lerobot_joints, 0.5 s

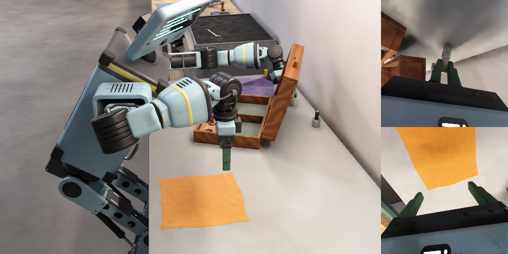R joints 31 108 19 115 114 -97 29, 387 -440 163, 0 0 -100, 0 100 0, 110. L joints 113 30 -67 46 109 -70 -59, 739 214 51, 28 -66 -70, 92 38 1, 14. Torso joints 325. Base. Camera 302 -1460 794, -1 88 -47, 100 -1 -4
{"right_j1.pos": 30.8, "right_j2.pos": 108.3, "right_j3.pos": 19.0, "right_j4.pos": 114.5, "right_j5.pos": 113.9, "right_j6.pos": -97.2, "right_j7.pos": 29.4, "right_grip.pos": 100, "left_j1.pos": 112.8, "left_j2.pos": 30.1, "left_j3.pos": -67.0, "left_j4.pos": 46.4, "left_j5.pos": 109.3, "left_j6.pos": -70.4, "left_j7.pos": -58.8, "left_grip.pos": 13, "t1.pos": 325.0, "forward.pos": 0.0, "left.pos": 0.0, "turn_left.pos": 0.0}

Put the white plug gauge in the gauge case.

{"right_j1.pos": 30.9, "right_j2.pos": 108.3, "right_j3.pos": 19.1, "right_j4.pos": 114.5, "right_j5.pos": 114.0, "right_j6.pos": -97.3, "right_j7.pos": 29.4, "right_grip.pos": 100, "left_j1.pos": 115.3, "left_j2.pos": 32.5, "left_j3.pos": -69.1, "left_j4.pos": 47.2, "left_j5.pos": 112.6, "left_j6.pos": -72.0, "left_j7.pos": -58.7, "left_grip.pos": 0, "t1.pos": 324.1, "forward.pos": 0.0, "left.pos": 0.0, "turn_left.pos": 0.0}
